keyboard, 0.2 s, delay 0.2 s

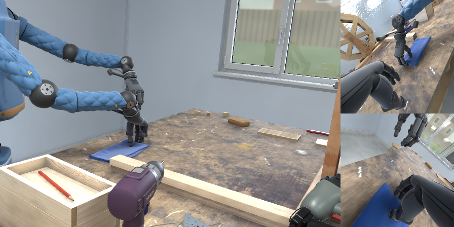R -117 434 1312, 0 100 -1, 43 1 90, 37, tips 17 19 123, 26 73 124, 6 72 124, -13 40 67. L -155 328 1503, 0 100 -1, -58 1 81, 42, tips 17 -17 124, 26 -76 125, 6 -76 125, -13 -41 67. Camera 453, 2 22 97, 100 -7 0

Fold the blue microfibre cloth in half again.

R> a1 f1 s2 x4 index 0 -2 0 middle 0 -3 0
